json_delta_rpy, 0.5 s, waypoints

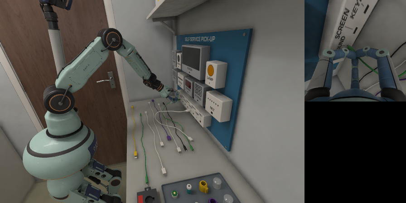R 616 215 107, 71 -4 -70, -70 3 -71, 0, tips 0 -5 130, 9 4 133, -9 4 133. Base. Camera 319 -678 539, 12 90 -42, 98 -17 -9

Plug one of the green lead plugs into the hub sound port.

{"arm": {"position": {"x": 12.1, "y": -0.9, "z": -1.7}, "rotation": {"roll": 0.0, "pitch": -0.1, "yaw": 0.0}, "grip": 0.03, "thumb": {"thumb_x": 0.0, "thumb_y": 9.6, "thumb_z": -7.3}, "index": {"index_x": -20.4, "index_y": -11.4, "index_z": -17.8}, "middle": {"middle_x": 19.9, "middle_y": -10.3, "middle_z": -18.2}}, "base": {"forward": 0.2, "left": -0.3, "turn_left": 0.0}}
